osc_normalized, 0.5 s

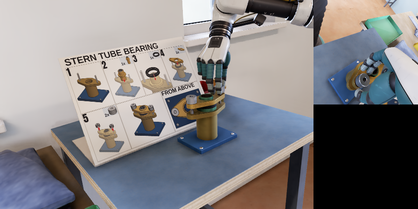R 377 -350 146, -1 0 -100, 14 99 0, 40, tips 15 19 124, 24 74 126, 6 74 125, -10 40 66, -21 39 60. Base. Camera 246 401 383, 37 -86 -34, -93 -37 -9

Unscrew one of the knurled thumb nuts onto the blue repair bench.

[-0.003, -0.004, 0.002, -0.006, 0.000, -0.837, 0.16, 0.000, 0.000, 0.000, 0.000, 0.000, 0.000, 0.000, 0.000, 0.000, 0.000, 0.000, 0.000, 0.000, 0.000, 0.000, 0.000, 0.000, 0.000]
